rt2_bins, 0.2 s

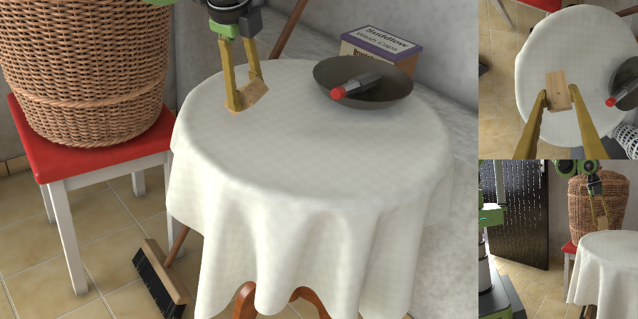R 616 548 811, 15 25 -96, 48 83 29, 44. Camera 708 -181 1221, -10 79 -60, 99 16 5

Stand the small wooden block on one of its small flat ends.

0 127 129 129 114 108 146 170
